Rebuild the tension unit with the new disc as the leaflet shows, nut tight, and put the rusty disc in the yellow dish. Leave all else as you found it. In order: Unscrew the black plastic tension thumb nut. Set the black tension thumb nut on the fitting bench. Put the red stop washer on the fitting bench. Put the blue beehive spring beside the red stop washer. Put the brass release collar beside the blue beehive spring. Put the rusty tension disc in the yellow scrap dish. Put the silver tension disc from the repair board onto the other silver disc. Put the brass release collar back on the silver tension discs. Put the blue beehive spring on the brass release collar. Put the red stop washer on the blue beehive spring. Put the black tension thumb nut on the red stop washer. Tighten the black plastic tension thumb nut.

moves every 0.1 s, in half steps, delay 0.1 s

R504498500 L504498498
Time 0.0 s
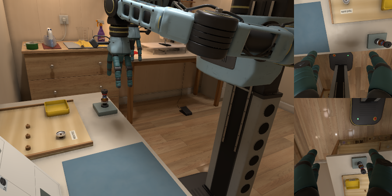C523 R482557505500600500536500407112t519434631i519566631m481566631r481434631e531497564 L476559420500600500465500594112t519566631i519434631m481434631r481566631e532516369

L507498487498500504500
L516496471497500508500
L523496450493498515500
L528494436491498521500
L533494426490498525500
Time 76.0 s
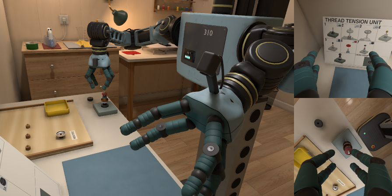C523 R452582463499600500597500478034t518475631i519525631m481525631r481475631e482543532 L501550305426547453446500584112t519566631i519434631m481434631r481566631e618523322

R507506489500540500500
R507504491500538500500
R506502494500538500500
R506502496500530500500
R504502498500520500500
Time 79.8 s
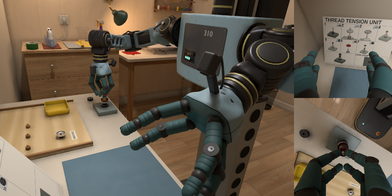C523 R453589461500600499583499445006t519489629i519512630m481510629r481491629e482545531 L501550305425547453446500584112t519566631i519434631m481434631r481566631e618523321

Rt500501500i500498499m500499500r500501500
Rt500503499i500495498m500495498r500505498
Rt500502500i500496499m500496499r500503499
Rt500496501i500502501m500504501r500496501
Rt500490502i500509502m500512503r500487503
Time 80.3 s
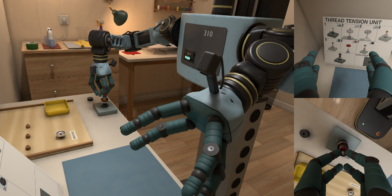C523 R453589461500600500583500445006t519489630i519512629m481508628r481492628e481546531 L501550305425547453446500584112t519566631i519434631m481434631r481566631e618523321

Rt500488502i500512502m500514503r500486503
R500502502t500488501
Rt500494500
Rt500499500i500502500
Rt500501500m500501500
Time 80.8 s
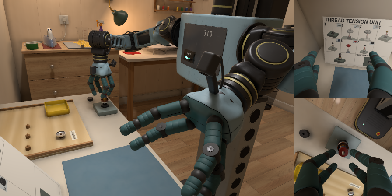C523 R453589461500600500583500445031t519476631i519523631m481522631r481478631e481546531 L501550305426547453446500584112t519566631i519434631m481434631r481566631e618523322

R502500502r500499500
R502504502
R502506502
R502508500
R502506500
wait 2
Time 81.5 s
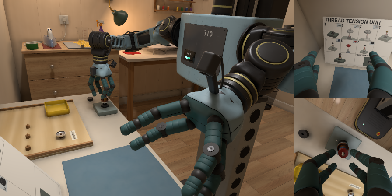C523 R453590461500600500583500445030t519477631i519523631m481523631r481477631e482546531 L501550305426547453446500584112t519566631i519434631m481434631r481566631e618523322

R502500502
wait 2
Rt500505500i500495500m500494500r500505500
hold
Rt500505500i500495500m500494500r500505500
Rt500506500i500495500m500495500r500505500
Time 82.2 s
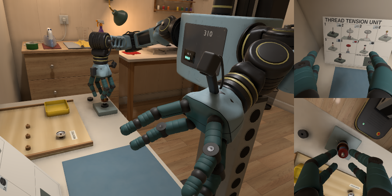C523 R453591461500600499583500445023t519480631i519520631m481519631r481480631e482546531 L501550305426547453446500584112t519566631i519434631m481434631r481566631e618523322

Rt500502499i500497499m500497499r500503499
Rt500505498i500492497m500493497r500507497
Rt500507497i500488495m500490496r500510496
hold
Rt500508498i500488496m500494498r500506498
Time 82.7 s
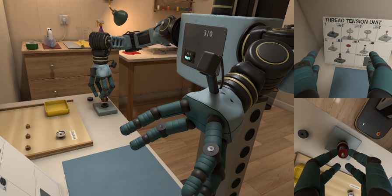C523 R453591461500600500583500445018t519483631i519517631m481511629r481488629e482546531 L501550305426547453446500584112t519566631i519434631m481434631r481566631e618523322

hold
hold
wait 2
R502496500
R502494500
R500490500
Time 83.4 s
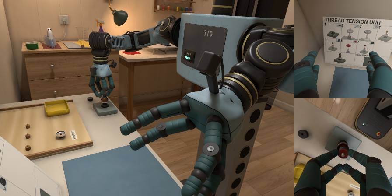C523 R453591461500600500583500445017t519483631i519517631m481506628r481492628e482546531 L501550305426547453446500584112t519566631i519434631m481434631r481566631e618523322

R500486500
R500484500
R500484500
R500484500
R500482500
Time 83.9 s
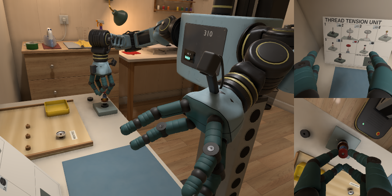C523 R453588461500600499583500445017t519484631i519517631m481506628r481492628e481545531 L501550305425547453446500584112t519566631i519434631m481434631r481566631e618523322

R500482498
R502484498
R502488500
hold
hold
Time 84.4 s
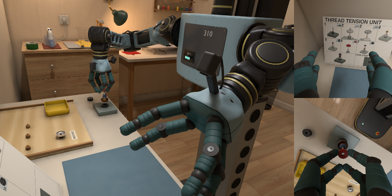C523 R453585460500600499584500445017t519484631i519517631m481506628r481492628e481545530 L501550305426547453446500584112t519566631i519434631m481434631r481566631e618523322

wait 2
R504496494
R505494488
R508494477
R510494469e482508475
R513496459e476504470
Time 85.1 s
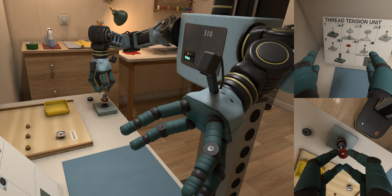C523 R454584459500600499583500445017t519484631i519517631m481506628r481492628e480546529 L501550305426547453446500584112t519566631i519434631m481434631r481566631e618523322

R515496453e471500464
R516500445e467504456
R518502439e464504450
R519506430e462502445
R523508424e462500439
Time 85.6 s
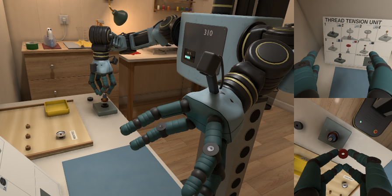C523 R456584449500600500583500445017t519484631i519517631m481506628r481492628e474547522 L501550305426547452446500584112t519566631i519434631m481434631r481566631e618523322

R522514420
R522518416e465506426
R522522414e467506424
R524524414
R522528418
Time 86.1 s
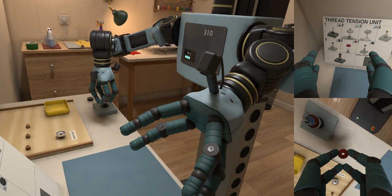C523 R460587434500600500583500445017t519484631i519517631m481506628r481492628e467548508 L501550305426547452446500584112t519566631i519434631m481434631r481566631e618523322

R523530422
R521530426
R519530432
R516532443
R513534451
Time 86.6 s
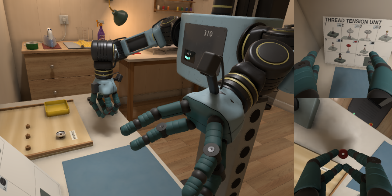C523 R464593418500600500583500445017t519484631i519517631m481506628r481492628e464552494 L501550305426547453446500584112t519566631i519434631m481434631r481566631e618523322

R511538459
R509542463
R510544469
R508542475
R507536481
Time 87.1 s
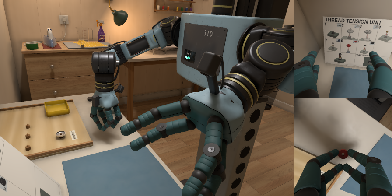C523 R466601410500600500583500445017t519484631i519517631m481506628r481492628e465555486 L501550304426547453446500584112t519566631i519434631m481434631r481566631e618523322

R505528486
R504520494
hold
hold
hold
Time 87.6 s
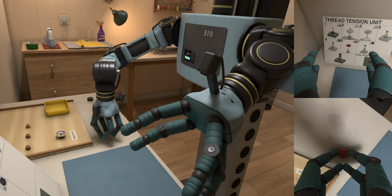C523 R467606407500600500584500445017t519484631i519517631m481506628r481492628e466557483 L501550304425547453446500584112t519566631i519434631m481434631r481566631e618523322

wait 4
R500502502
R500504502
R500506502
R500506502
R498506502
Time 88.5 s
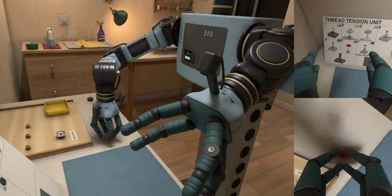C523 R467607407500600500583500445017t519484631i519517631m481506628r481492628e467558483 L501550304425547453446500584112t519566631i519434631m481434631r481566631e618523322

hold
R500504500
R500504500
R502506502
R502506502
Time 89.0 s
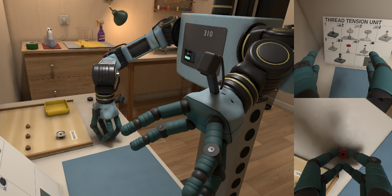C523 R466608406500600500583500445017t519484631i519517631m481506628r481492628e467558483 L501550304425547453446500584112t519566631i519434631m481434631r481566631e618523322

R502506502
R502506502
R500500502
hold
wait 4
Rt500505498i500491498r500501500
